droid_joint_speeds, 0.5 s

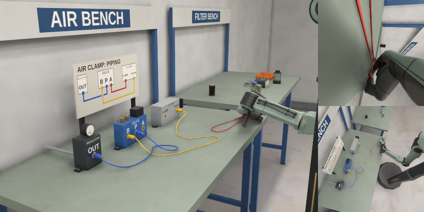R joints -38 -14 115 -58 -72 3, 487 56 7, 32 -75 -57, 93 36 6, 4, tips 22 37 129, 24 69 131, 8 52 89, -13 48 79. Torso joints 625. Base. Camera -975 744 500, 96 -13 -26, -14 -99 -2

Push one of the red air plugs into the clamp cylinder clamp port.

[0.00, 0.00, 0.00, 0.00, 0.00, 0.00, 1.00, 0.002, 0.020, -0.007, 0.003, -0.019, -0.008, 0.000, 0.000, -0.015, 0.000, 0.001, -0.012, 0.000, 0.000, 0.000, 0.000]
